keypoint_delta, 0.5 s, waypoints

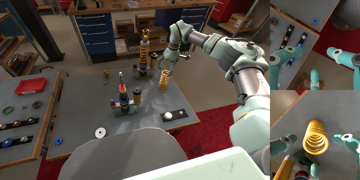R 210 468 564, 0 100 0, -84 0 -55, 75, tips 0 -46 146, 39 23 146, -40 23 146. L -438 235 136, 0 100 0, 96 0 -28, 52, tips 0 34 147, 29 -17 147, -29 -17 146. Base. Head -13 50. Camera 1365, 0 77 64, 100 0 0

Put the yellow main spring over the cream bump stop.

R500531499505500502497500497t500500500i500500500m500500500 L500500500496500501504500499t500500500i500500500m500500500 B500500500
